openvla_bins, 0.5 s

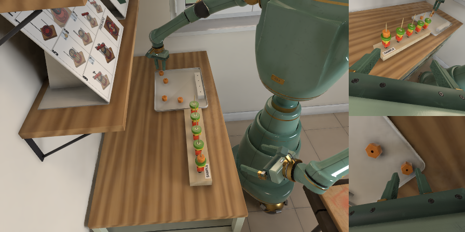R -84 -296 1546, 7 69 72, -90 -27 35, 35. L 279 144 875, -58 -13 81, 73 -52 44, 110. Camera 1719, -6 -69 -72

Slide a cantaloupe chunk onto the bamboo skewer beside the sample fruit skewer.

129 137 136 128 128 128 82 128 128 128 128 128 128 255
